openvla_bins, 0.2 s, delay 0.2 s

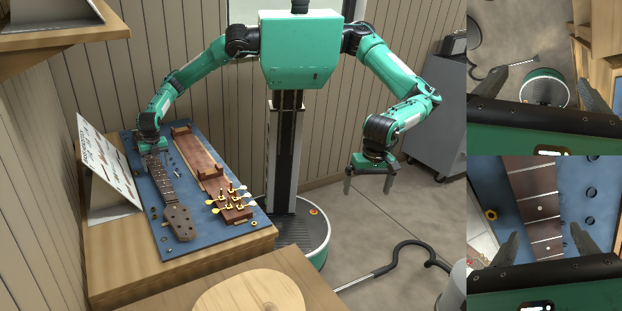R -323 44 1427, 2 85 52, 91 -23 34, 80. L 403 105 1028, 2 85 53, -100 2 1, 110. Base. Camera 833, -2 -85 -52

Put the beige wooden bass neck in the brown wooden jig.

128 129 129 128 128 128 186 128 128 128 128 128 128 255 128 128 128
